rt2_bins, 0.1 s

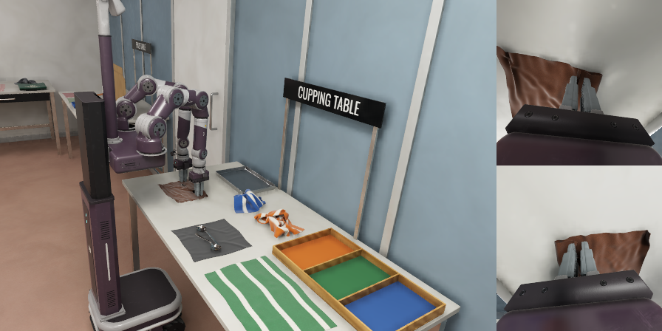R 336 -96 28, 0 0 -100, -100 -7 0, 12. L 337 112 24, 0 0 -100, 100 9 0, 12. Base. Camera -451 -1715 885, 52 77 -36, 84 -54 6

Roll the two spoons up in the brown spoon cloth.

0 127 128 129 128 128 128 206 128 128 129 128 128 128 207 128 128 128
